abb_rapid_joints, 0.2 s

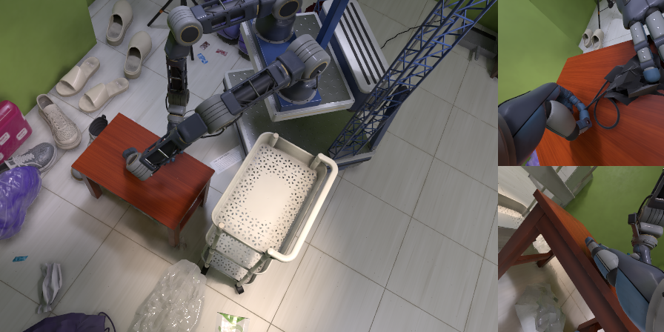R joints -7 90 11 90 -57 -48 -2, 641 145 312, 10 35 -93, 40 84 36, 25, tips 46 87 62, 22 120 82, 4 129 85, -15 122 82. L joints 21 93 16 44 27 50 -115, 803 187 354, 0 0 -100, -26 96 0, 0, tips 15 -33 90, 16 -42 92, 6 -38 53, -8 -36 47. Torso joints 256. Camera 794 878 1842, -25 -35 -90, -95 28 16
T_ROB_R: MoveAbsJ [-7.2,89.5,11.2,89.5,-56.8,-48.0,-2.4], vmax, fine, tool0;
T_ROB_R: g_MoveTo 24.8;
T_ROB_R: Set_thumb [46.3,87.1,62.3];
T_ROB_R: Set_index [22.4,120.2,81.5];
T_ROB_R: Set_middle [3.6,128.7,85.5];
T_ROB_R: Set_ring [-15.0,121.8,81.5];
T_ROB_L: MoveAbsJ [21.2,92.7,16.2,44.3,27.4,50.5,-115.2], vmax, fine, tool0;
T_ROB_L: g_MoveTo 0.0;
T_ROB_L: Set_thumb [14.5,-32.7,90.2];
T_ROB_L: Set_index [16.1,-42.4,91.6];
T_ROB_L: Set_middle [5.6,-37.7,52.6];
T_ROB_L: Set_ring [-8.4,-36.0,46.6];
Set_torso [256.0];

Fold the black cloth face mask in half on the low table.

T_ROB_R: MoveAbsJ [-7.5,89.5,11.2,89.4,-56.9,-47.0,-1.6], vmax, fine, tool0;
T_ROB_R: g_MoveTo 25.4;
T_ROB_R: Set_thumb [46.3,87.0,62.3];
T_ROB_R: Set_index [22.3,120.3,81.4];
T_ROB_R: Set_middle [3.6,128.5,85.7];
T_ROB_R: Set_ring [-14.6,112.5,90.5];
T_ROB_L: MoveAbsJ [19.9,93.0,16.4,43.7,26.9,51.1,-115.2], vmax, fine, tool0;
T_ROB_L: Set_thumb [14.7,-38.0,87.6];
T_ROB_L: Set_index [17.0,-37.0,88.1];
T_ROB_L: Set_middle [5.6,-37.2,52.9];
T_ROB_L: Set_ring [-8.4,-35.8,46.9];
